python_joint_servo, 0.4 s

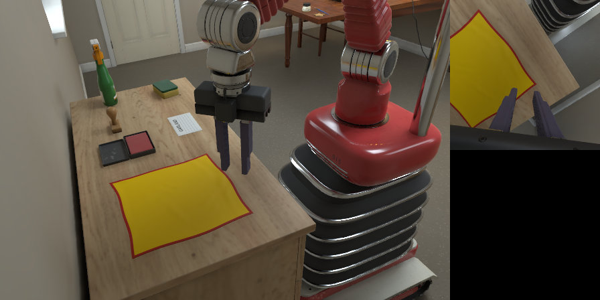R joints -24 24 88 0 68 -22, 556 239 981, 1 0 -100, -72 69 -1, 32. Camera 769 758 1399, -29 -78 -56, -92 39 -6
arm.servo_j([-0.421, 0.415, 1.537, -0.005, 1.183, -0.387])
arm.gripper.move(0.032)

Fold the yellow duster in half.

arm.servo_j([-0.426, 0.428, 1.564, -0.005, 1.143, -0.381])
